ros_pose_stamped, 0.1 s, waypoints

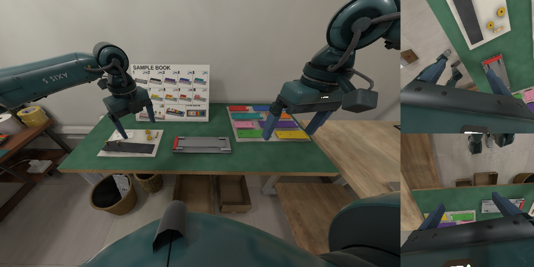R 318 -268 1139, 0 0 -100, 0 100 0, 110. L 487 139 1068, 0 0 -100, 65 -76 0, 95. Base. Camera 111 -13 1363, 72 -11 -68, -16 -99 0
right_pose: {position: {x: 0.3179, y: -0.2683, z: 1.1394}, orientation: {x: 0.000, y: 1.000, z: 0.001, w: 0.000}}
right_gripper: {position: 0.1100}
left_pose: {position: {x: 0.4870, y: 0.1393, z: 1.0682}, orientation: {x: -0.938, y: -0.346, z: 0.002, w: 0.000}}
left_gripper: {position: 0.0950}
base: {forward: 0.0000, left: 0.0000, turn_left: 0.000}

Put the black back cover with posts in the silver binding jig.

right_pose: {position: {x: 0.3180, y: -0.2684, z: 1.1394}, orientation: {x: 0.000, y: 1.000, z: 0.001, w: 0.000}}
left_pose: {position: {x: 0.5130, y: 0.1757, z: 1.0582}, orientation: {x: -0.888, y: -0.459, z: 0.002, w: 0.000}}
left_gripper: {position: 0.0910}
